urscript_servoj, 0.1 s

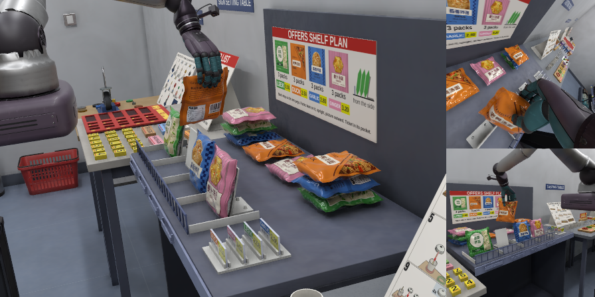R joints -76 67 -70 83 32 68 83, 516 241 267, -4 10 -99, 32 -94 -11, 29, tips 15 24 124, 21 68 125, 4 68 125, -12 69 121, -28 69 109. Torso joints 889. Base. Camera 125 -1167 527, 27 92 -30, 95 -31 -8
servoj([-1.3350, 1.1705, -1.2211, 1.4529, 0.5629, 1.1853, 1.4428])
rq_move(178)
set_thumb([0.015, 0.024, 0.124])
set_index([0.021, 0.068, 0.125])
set_middle([0.004, 0.068, 0.125])
set_ring([-0.012, 0.069, 0.121])
set_little([-0.028, 0.069, 0.109])
set_torso([0.889])
set_base([0.000, 0.000, 0.0000])

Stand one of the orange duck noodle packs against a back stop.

servoj([-1.4602, 1.1345, -1.2052, 1.5638, 0.5111, 0.9833, 1.2571])
rq_move(218)
set_thumb([0.015, 0.055, 0.113])
set_index([0.020, 0.050, 0.120])
set_middle([0.004, 0.059, 0.122])
set_ring([-0.012, 0.064, 0.120])
set_little([-0.028, 0.068, 0.109])
